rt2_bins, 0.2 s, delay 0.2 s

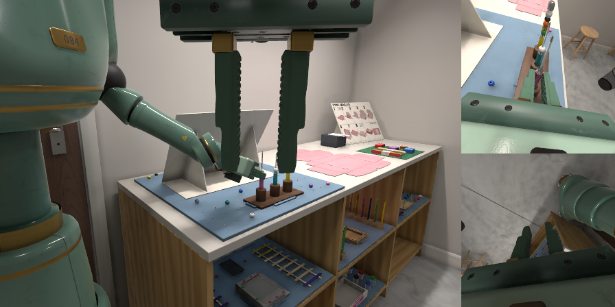R 416 -169 1102, 0 0 -100, -100 -8 0, 26. L 374 421 900, 58 67 -46, 76 -65 0, 13. Base. Camera 430 -345 1142, -18 96 -23, 98 18 0

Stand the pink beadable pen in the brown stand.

0 128 128 128 128 128 128 196 128 128 124 128 128 128 235 128 128 128
